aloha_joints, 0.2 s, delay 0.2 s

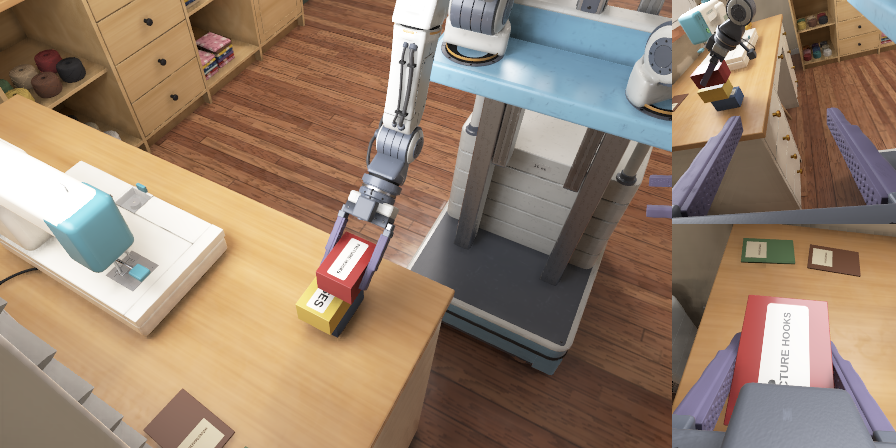R joints -1 47 121 2 -39 -1, 830 -176 927, 78 0 -62, 0 -100 0, 68. L joints 51 39 127 44 82 0, 524 220 1040, 12 -94 -31, -98 -6 -18, 80. Torso joints 755. Camera 1248 100 1651, -53 -37 -76, -52 85 -5
[0.886, 0.674, 2.212, 0.767, 1.432, -0.001, 1.00, -0.026, 0.812, 2.112, 0.036, -0.682, -0.013, 0.85, 0.755]

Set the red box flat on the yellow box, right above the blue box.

[0.886, 0.674, 2.212, 0.767, 1.432, -0.001, 1.00, 0.039, 0.838, 2.064, -0.041, -0.662, 0.008, 0.73, 0.755]
